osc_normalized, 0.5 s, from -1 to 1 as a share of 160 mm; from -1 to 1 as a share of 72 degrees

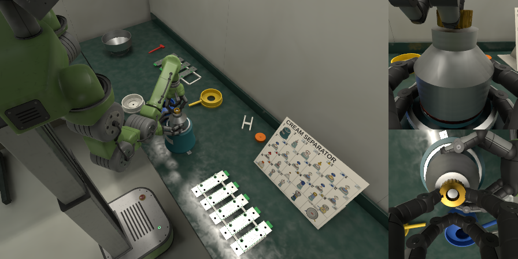R 453 59 1035, -1 0 -100, -96 28 1, 20, tips 18 -18 145, 18 18 145, -18 2 145, -18 -4 145. L 443 41 958, 99 -13 -10, -13 -99 0, 78, tips 18 47 147, 18 -47 147, -18 -46 146, -18 47 147. Base. Camera 58 -735 1919, 34 54 -77, 83 -55 -2

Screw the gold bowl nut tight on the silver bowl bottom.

[0.028, -0.019, 0.003, -0.003, 0.001, -0.227, 0.92, 0.000, 0.009, 0.000, 0.000, -0.006, -0.003, 0.000, -0.008, -0.003, 0.000, 0.000, 0.000, 0.000, 0.000, 0.000, 0.000, 0.000, 0.000, 0.00, 0.000, 0.000, 0.000, 0.000, 0.006, 0.000, 0.000, 0.000, 0.000, 0.000, 0.000, 0.000, 0.000, 0.000, 0.000]
